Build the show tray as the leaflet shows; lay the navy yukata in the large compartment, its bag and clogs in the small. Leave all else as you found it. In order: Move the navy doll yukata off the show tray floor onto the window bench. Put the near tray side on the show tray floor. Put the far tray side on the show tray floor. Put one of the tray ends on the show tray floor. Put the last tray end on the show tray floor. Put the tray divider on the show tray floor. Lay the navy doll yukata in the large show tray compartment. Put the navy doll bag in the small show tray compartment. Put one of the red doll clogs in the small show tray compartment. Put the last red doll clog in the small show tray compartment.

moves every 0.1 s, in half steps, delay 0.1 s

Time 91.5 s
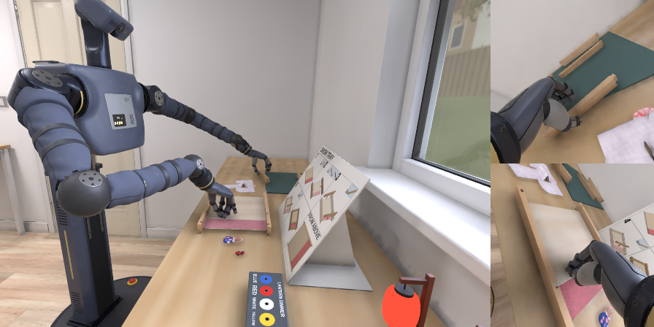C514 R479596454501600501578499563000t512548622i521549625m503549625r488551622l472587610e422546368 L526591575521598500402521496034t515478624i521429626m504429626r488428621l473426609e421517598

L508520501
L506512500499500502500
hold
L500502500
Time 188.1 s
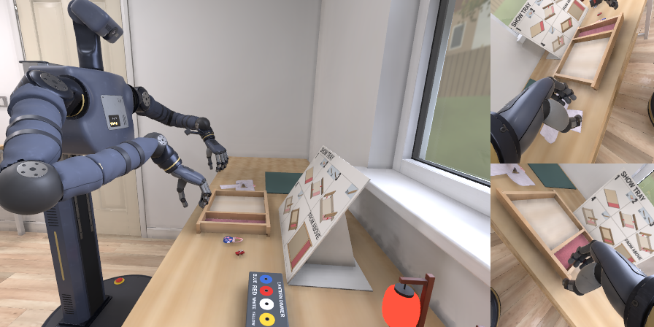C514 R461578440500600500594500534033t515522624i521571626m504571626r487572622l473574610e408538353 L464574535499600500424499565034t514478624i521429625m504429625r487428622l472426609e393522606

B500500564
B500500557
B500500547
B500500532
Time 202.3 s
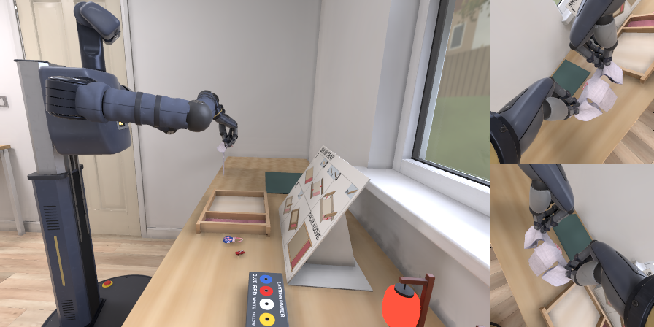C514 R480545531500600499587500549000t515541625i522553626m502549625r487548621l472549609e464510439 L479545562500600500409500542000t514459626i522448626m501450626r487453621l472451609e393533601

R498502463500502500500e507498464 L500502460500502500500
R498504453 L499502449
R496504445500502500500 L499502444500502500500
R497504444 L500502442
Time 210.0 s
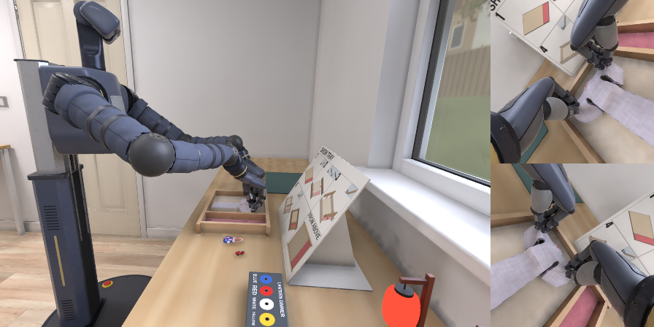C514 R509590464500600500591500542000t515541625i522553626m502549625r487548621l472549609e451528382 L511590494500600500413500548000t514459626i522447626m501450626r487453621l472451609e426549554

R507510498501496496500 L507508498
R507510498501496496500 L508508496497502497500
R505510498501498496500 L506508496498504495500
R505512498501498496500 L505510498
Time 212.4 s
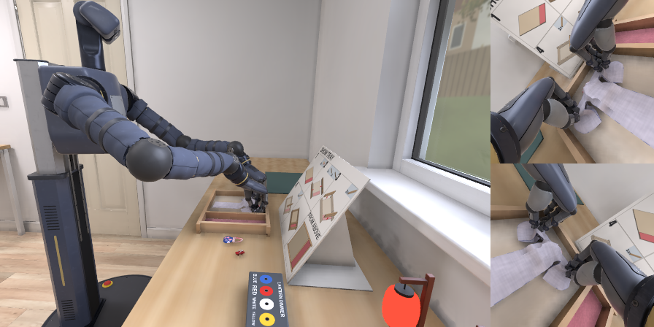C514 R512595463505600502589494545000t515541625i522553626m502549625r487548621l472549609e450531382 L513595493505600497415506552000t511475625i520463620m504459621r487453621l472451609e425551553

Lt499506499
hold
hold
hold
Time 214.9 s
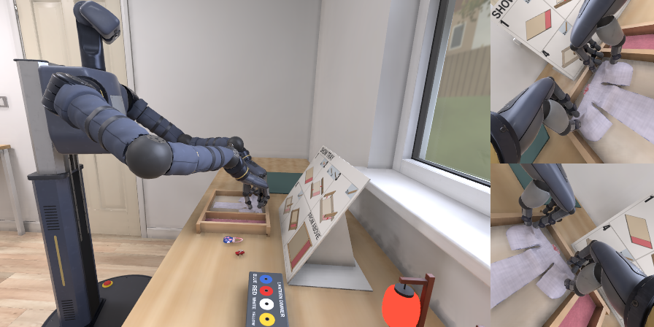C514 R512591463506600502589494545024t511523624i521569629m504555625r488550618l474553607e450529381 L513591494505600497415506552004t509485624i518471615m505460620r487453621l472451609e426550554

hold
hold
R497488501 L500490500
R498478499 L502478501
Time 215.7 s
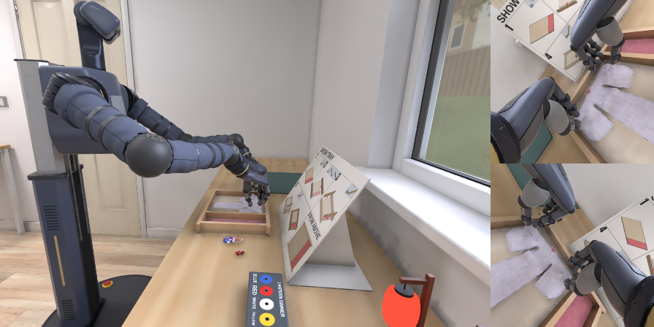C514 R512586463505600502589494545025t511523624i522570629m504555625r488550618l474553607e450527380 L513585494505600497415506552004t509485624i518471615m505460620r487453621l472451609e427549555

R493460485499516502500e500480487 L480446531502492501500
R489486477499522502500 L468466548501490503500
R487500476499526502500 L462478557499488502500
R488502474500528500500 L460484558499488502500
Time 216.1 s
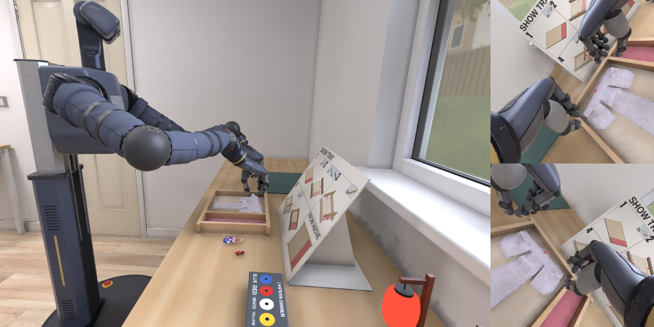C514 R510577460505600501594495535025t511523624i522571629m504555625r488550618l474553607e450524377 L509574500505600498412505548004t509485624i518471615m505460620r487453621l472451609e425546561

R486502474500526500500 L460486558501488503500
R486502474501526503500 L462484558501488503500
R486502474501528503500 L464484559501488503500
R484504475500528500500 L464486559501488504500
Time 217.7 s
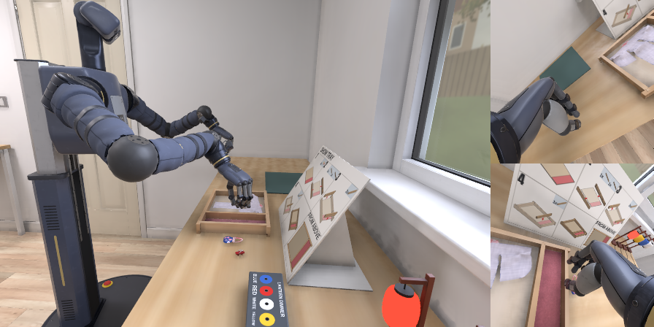C514 R498578437502600499589498455025t511523624i522571629m504555625r488550618l474553607e445528373 L475560551501600500401501511004t509485624i518471615m505460620r487453621l472451609e390539599

R486502474500526500500e498498495 L480492531499494502500
R486502474499526502500 L486494521502496501500
R489500473501526503500 L492498510
R489502473501528503500 L499500504500498500500
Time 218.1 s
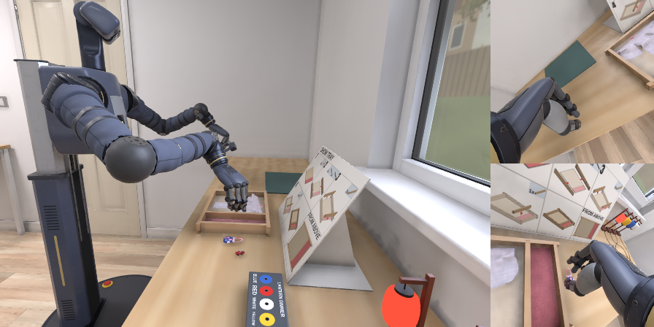C514 R495578431502600499578498438025t511523624i522571629m504555625r488550618l474553607e444529372 L470558558500600500400500506004t509485624i518471615m505460620r487453621l472451609e383535603

R489502473499528502500
R488502474499526502500
R487502472500526500500
R487502472500526500500
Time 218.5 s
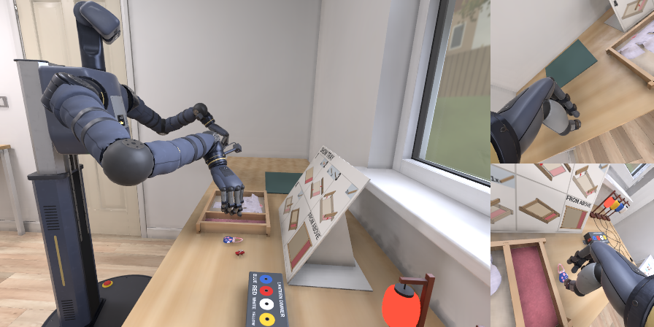C514 R493579425500600500564500423025t511523624i522571629m504555625r488550618l474553607e443530371 L470558559500600500400500506004t509485624i518471615m505460620r487453621l472451609e383535604

R487502476499524502500
R490500481499520502500
R493500489500514500500
R496500492500510500500
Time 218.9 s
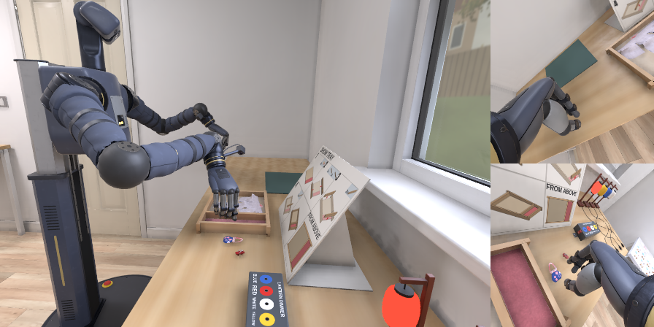C514 R490579420500600500549500413025t511523624i522571629m504555625r488550618l474553607e441531370 L470558559500600500400500506004t509485624i518471615m505460620r487453621l472451609e383535604

Ri500504500e503494499
hold
hold
hold
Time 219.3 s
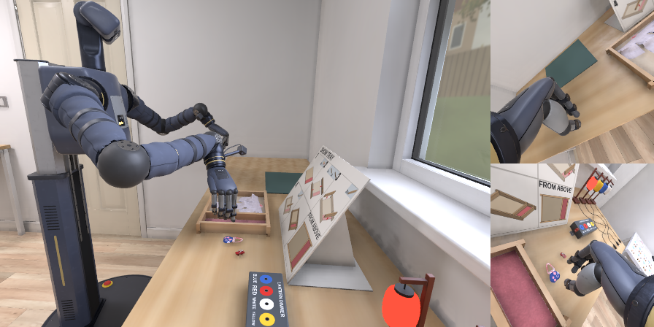C514 R489579419500600500545500411025t511523624i522571629m504555625r488550618l474553607e441530370 L470558559500600500400500506004t509485624i518471615m505460620r487453621l472451609e383535604

Rt500499500i500506500
Rt501492502i499513500m500495494r501497497l501499500
Rt502482502i497522498m501485475r502488484l504492493
Rt503471500i495526496m502487459r502486465l507484476
Rt504476498i495520495m501496460r501494456l504488463
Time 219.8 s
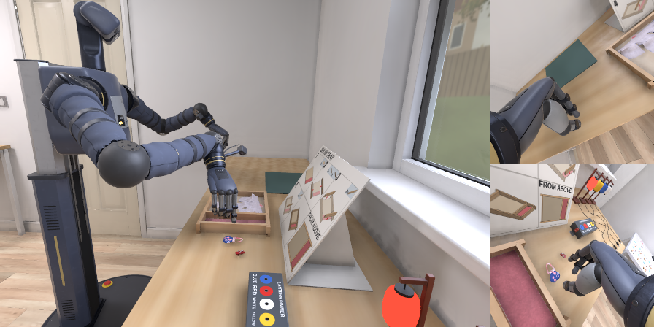C514 R489579419500600500545500411035t512515626i520582629m505547616r489544612l476550605e441530370 L470558559500600500400500506004t509485624i518472615m505460620r487453621l472451609e383535604

Ri497515496m501502477r500504470l501496467
Rt501492498i498508497r500505486l500501480
Rm500501497l500501491
Rr500500498
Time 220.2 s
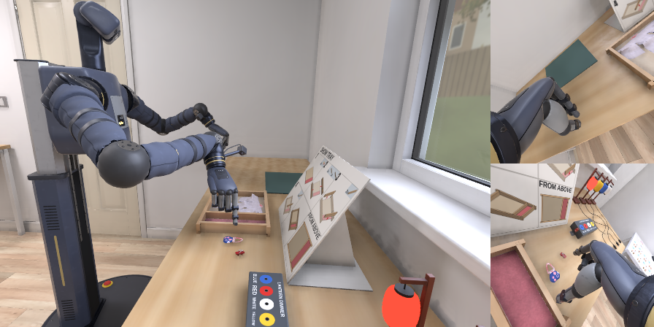C514 R489579419500600500545500411065t515492624i516601625m506543577r490539570l479538567e441530370 L470558559500600500400500506004t509485624i518472615m505460620r487453621l472451609e383535604

Rr500500498l500501497
Rl500500499
R500502500t500508501i500492500l500500499
R500504500t500511501i500489500
R498510499t500515501i500489500
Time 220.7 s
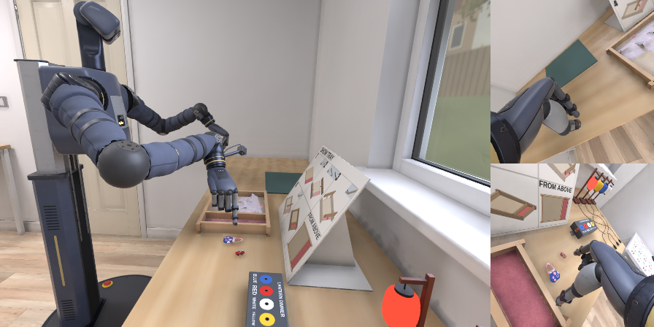C514 R489579419500600500545500411067t515490624i515600625m506543575r490540566l479539560e441531370 L470558559500600500400500506004t509485624i518472615m505460620r487453621l472451609e383535604

R498516499t500513500i500489500
R499520497t500513500i500488500
R500520500t500513500i500488500
R500524500t500506500i500496500m500500499
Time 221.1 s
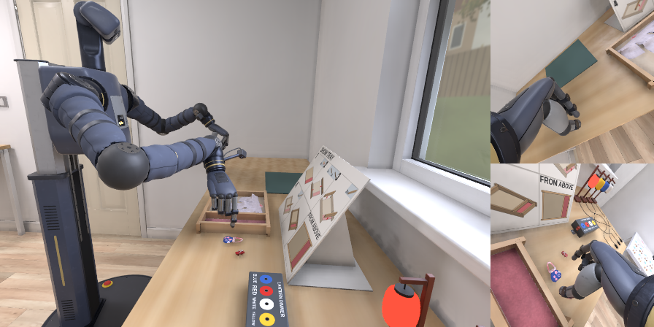C514 R489582418500600500545500411041t515507624i515583626m506543575r490540566l479539560e441532370 L470558559500600500400500506004t509485624i518472615m505460620r487453621l472451609e383535604

R500526500t501517498i501486498m500500497r500501498l500501498
R500526500t500502500i500499500m501500500r499500500l500501500
R500526500t500502500i500496500m500500501r500500501
R500526500t499495501i499505501l500500501
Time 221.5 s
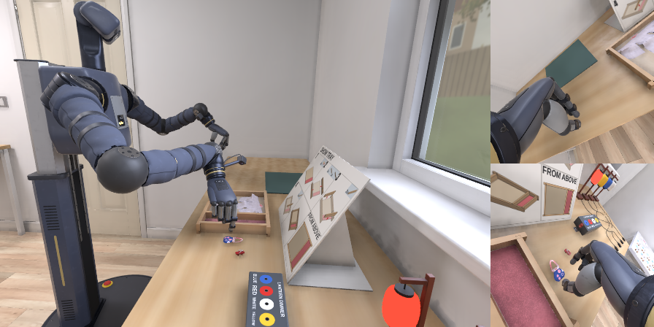C514 R489588418500600500545500411021t516522624i516571625m506543573r490541565l479539559e440534371 L470558559500600500400500506004t509485624i518472615m505460620r487453621l472451609e383535604

R500526500t500498500
R500522500i500503500
R500518500
R500514500
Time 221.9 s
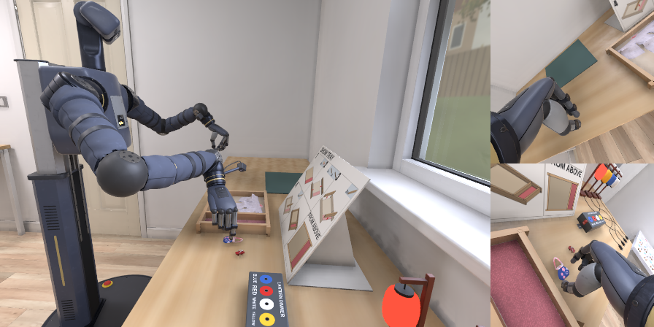C514 R489593419500600500545500411027t515517624i515576626m506543574r490540566l478539560e439536372 L470558559500600500400500506004t509485624i518472615m505460620r487453621l472451609e383535604

R499512502
hold
R498502499
hold
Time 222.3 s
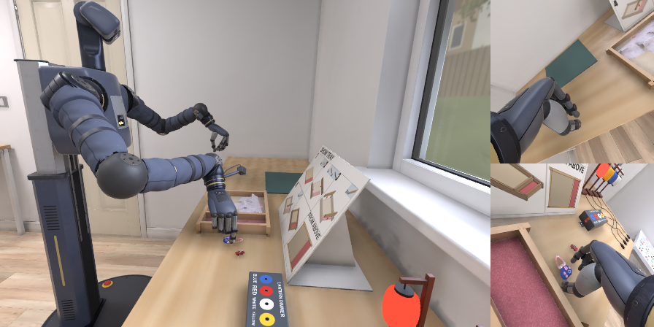C514 R489596419500600500545500411028t515517624i515577625m506544574r490540566l478539560e439537372 L470558559500600500400500506004t509485624i518472615m505460620r487453621l472451609e383535604

R500500500
hold
R500500500500496500500t500503500i500497500
R501500498500488500500t500508499i500492499m500500498r500500498l501500498
R501500498500484500500t500503500i500497500m501500500r499500500l500500499
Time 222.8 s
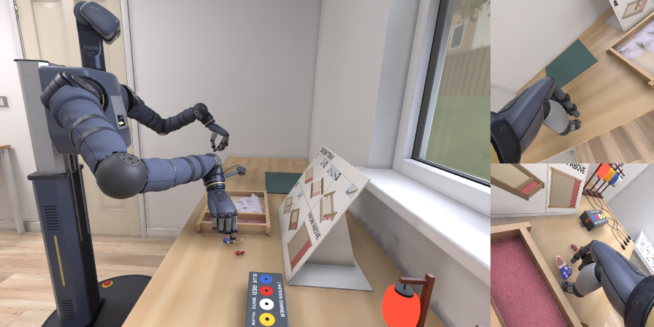C514 R489596419500600500547500412026t515519624i515575625m506543574r490540566l478539560e439537372 L470558559500600500400500506004t509485624i518472615m505460620r487453621l472451609e383535604

R501502498500482500500t500499500i500501500m500500501e497486486
R501504498500486500500r500500501l500500501
R503506499
R500508500
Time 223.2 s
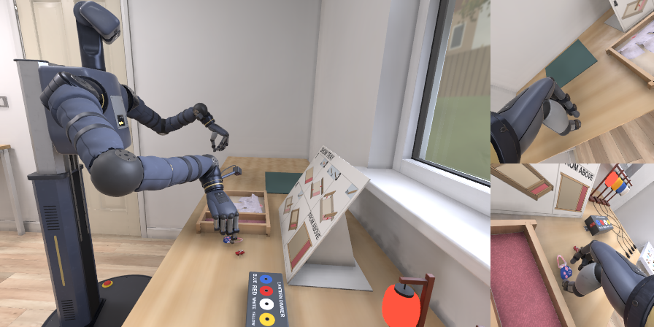C514 R490597418500600500557500418024t515520624i515574625m506543574r490540566l478539559e438535369 L470558559500600500400500506004t509485624i518472615m505460620r487453621l472451609e383535604

R500506500
R500506500
R500506500
hold
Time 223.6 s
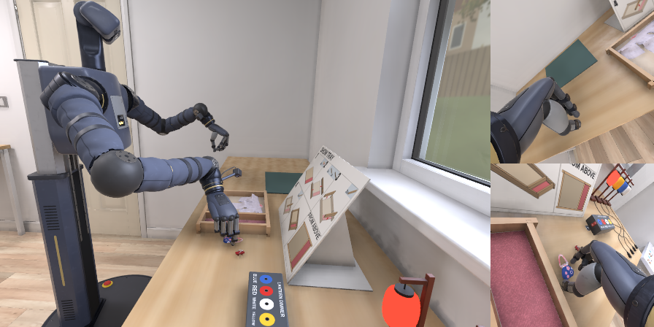C514 R490598418500600500557500418025t515519624i515574625m506543575r490540566l479539560e438535370 L470558559500600500400500506004t509485624i518472615m505460620r487453621l472451609e383535604

R500500500
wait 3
Ri499501500
hold
Rt500505500i500496500
R498500499
Ri500495500
Rt500503500i500495500
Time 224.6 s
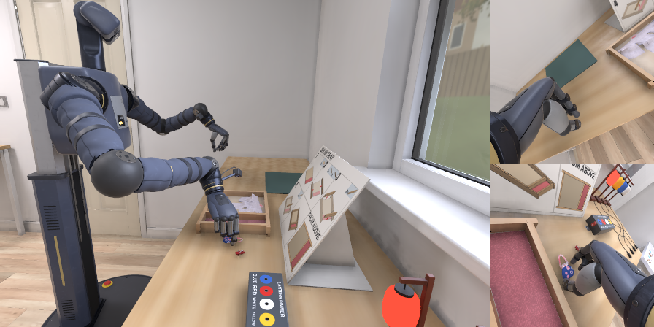C514 R490598418500600500557500418020t515523624i515573625m506543575r490540566l479539560e438535370 L470558559500600500400500506004t509485624i518472615m505460620r487453621l472451609e383535604

Rt500503500
Ri500495500
Rt500503500i500495500
Rt500503500i500495500
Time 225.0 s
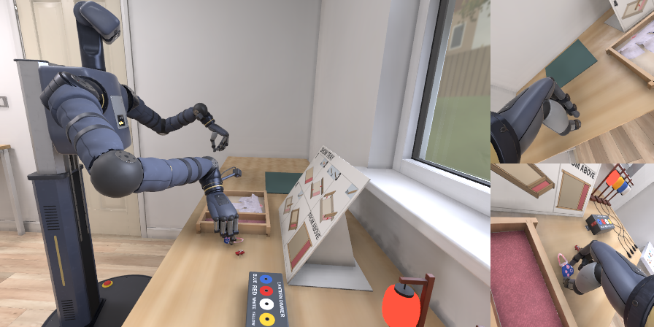C514 R490598418500600500557500418015t515526624i515568625m506543574r490540566l479539560e438535369 L470558559500600500400500506004t509485624i518472615m505460620r487453621l472451609e383535604

Ri500494500
Rt500503500i501494500
Rt500503501i501494500
Rt500503500i501493499
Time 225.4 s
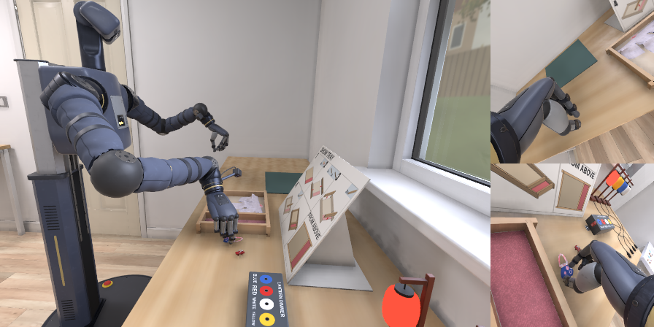C514 R490598418500600499557500417009t515529624i515563626m506543575r490540566l479539560e438535369 L470558559500600500400500506004t509485624i518472615m505460620r487453621l472451609e383535604

Rt500504500i501493500
Rt499506500i500494500
Ri500494500
Rt500505500i501493499
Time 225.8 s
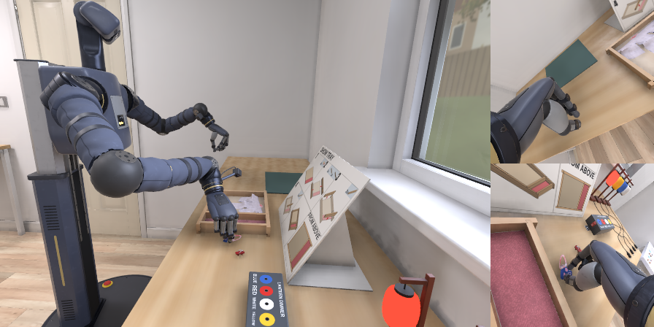C514 R490598418500600500557500417002t515533625i516557626m506543575r490540566l479539560e438535369 L470558559500600500400500506004t509485624i518472615m505460620r487453621l472451609e383535604

Rt500506499i501493498
Rt500506499i501494498
Rt500506500
hold
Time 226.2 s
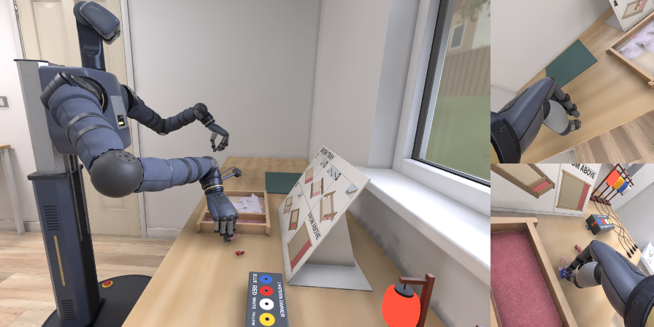C514 R489598418500600500557500418000t515538625i517550625m506543575r490540566l479539560e438535369 L470558559500600500400500506004t509485624i518472615m505460620r487453621l472451609e383535604

Rt500506500
Rt500507499
hold
R501498498t501505498i500499500
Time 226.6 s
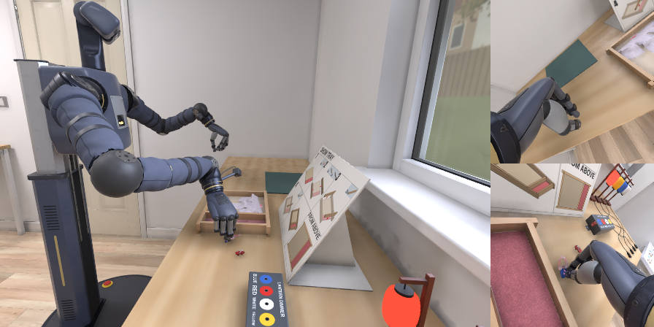C514 R489598418500600500557500418000t514541626i517550625m506543575r490540566l479539560e438535369 L470558559500600500400500506004t509485624i518472615m505460620r487453621l472451609e383535604

R501494498t502509497i501495498m500500498r500500498l500500498
R503488499t501509496i501493497m500500497r500500497
R500482500t501509497m500500497l501500497
R498478499m500500497r500500497
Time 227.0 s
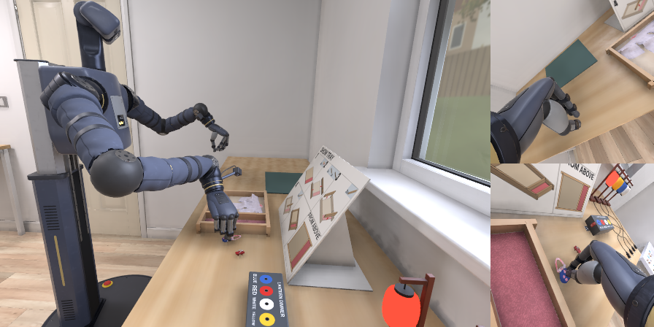C514 R490596418500600500556500417000t514543625i517551625m506544573r490540564l478539558e438535369 L470558559500600500400500506004t509485624i518472615m505460620r487453621l472451609e383535604

R498474499m500500497r500500497l501501498
R500468500m500500497r500500497l500500498
R502464501t502507497m500500497r500500497l500500498
R500464500m500500497r500501497l500500498
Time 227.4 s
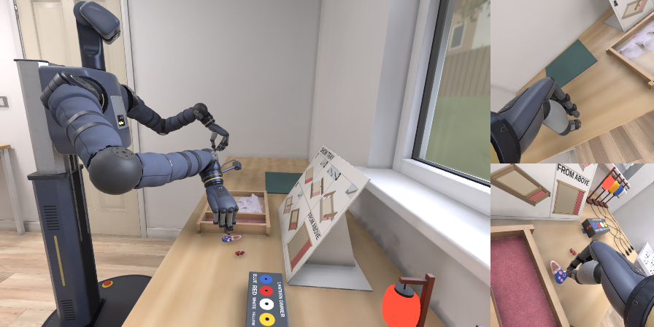C514 R489591418500600500557500418000t514544625i517551625m506544569r490540561l479540555e438533368 L470558559500600500400500506004t509485624i518472615m505460620r487453621l472451609e383535604

R497464501m500500497l500501498
R500468500
R500474500i501493498m500501498r499501499l500501499
R500482500r499501499
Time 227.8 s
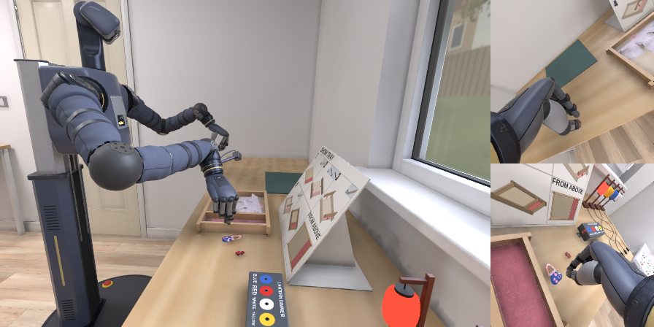C514 R489583418500600500557500418000t514543624i517551625m506544566r490541558l479541553e439531367 L470558559500600500400500506004t509485624i518472615m505460620r487453621l472451609e383535604

R500488500
hold
Rr500501500
hold
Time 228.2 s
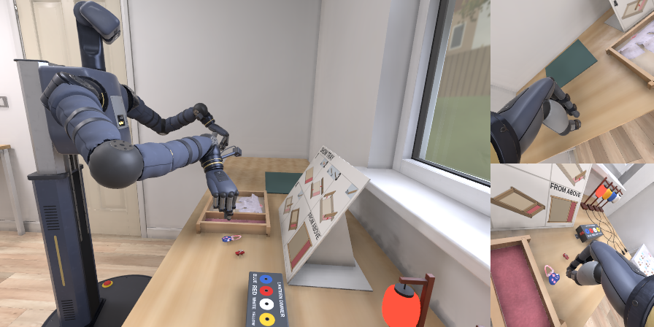C514 R489580418500600500557500418000t514543624i517551625m506545564r490542557l478541552e439530367 L470558559500600500400500506004t509485624i518472615m505460620r487453621l472451609e383535604

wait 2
Ri501494498
Rt501498500i500505501m500498506
Rt500479503i500520503m499502530r500499502
Rt498461503i502542502m499523553r500500503l501499502
Rt501454499i505543499m500559551r500498506l500499503
Rm501553529r500499503l500499504
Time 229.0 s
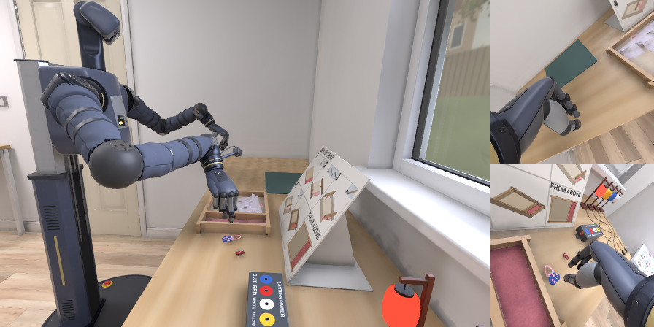C514 R489580418500600500557500418020t514524627i517572629m505546597r490542559l478541553e439530367 L470558559500600500400500506004t509485624i518472615m505460620r487453621l472451609e383535604

Rt502480496i505514497r500500502
Ri503510497m501516499r500500502
Rl500500502
Rm500506500r500500502
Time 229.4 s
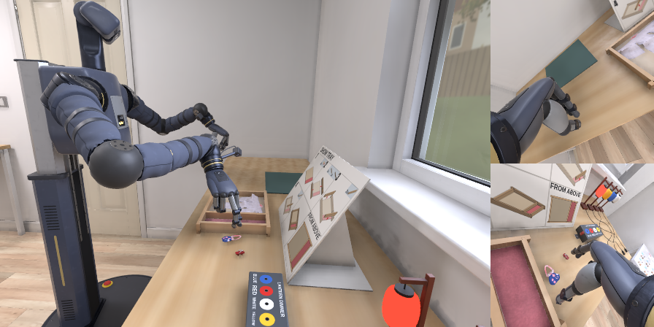C514 R489580418500600500557500418096t515489624i523602626m506600626r490541563l478540557e439530367 L470558559500600500400500506004t509485624i518472615m505460620r487453621l472451609e383535604

R500500500500498500500t500505501i500497500m500493500r500499502l501499502
Rt500514501i500489500m500487500
R500500500500496500500t500516501m500488500
R502502501500492500500t500513500m500488500
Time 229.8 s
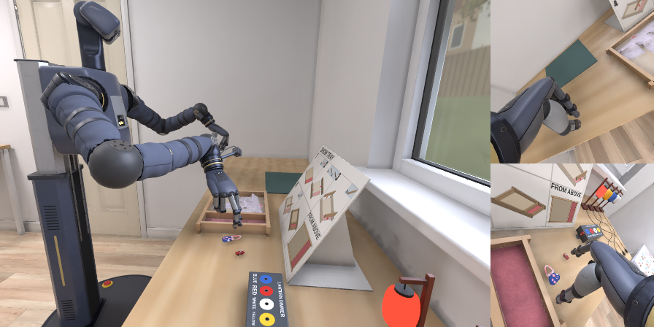C514 R489580418500600500557500418089t515494624i523597627m506599625r490540566l479539559e439530367 L470558559500600500400500506004t509485624i518472615m505460620r487453621l472451609e383535604

R501504503500488500500t499512500i501492499m500488500
R499504502500486500500t499514500i501489500m500488500
R499504502501484498500t500513500i500488500m500488500e494488487
R500504500499482497500t500510500i500488500m500488500
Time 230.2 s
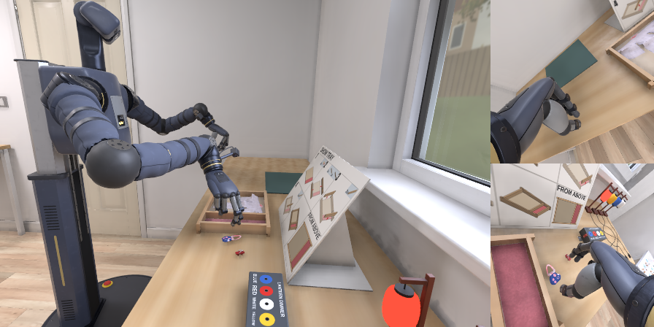C514 R490581419500600500564500423057t515512624i524585625m506583625r490540566l479539559e438529366 L470558559500600500400500506004t509485624i518472615m505460620r487453621l472451609e383535604

R500502500498482499500t500509500i500488500m500488500
R499502502500484500500t500509500i500488500m500489500
R499502502501484498500t500504500i500495500m500495500
R499504502500484500500t500503500i500495500m500497500
